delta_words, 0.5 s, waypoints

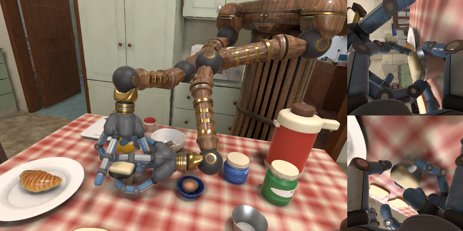R -145 423 528, -3 97 -25, 98 -2 -19, 95, tips 0 -57 179, 146 0 158, 0 57 179, -146 0 158. L -143 407 525, -99 11 7, 13 70 70, 111, tips 0 70 179, 61 0 178, 0 -61 178, -67 -2 179. Camera 493, 2 40 92, 100 -6 0

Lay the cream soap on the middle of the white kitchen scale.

R up 1 close 25t500513500i501500500m500487500r499500500 L right 0 close 3t500498500i500500500m500500500r505504500
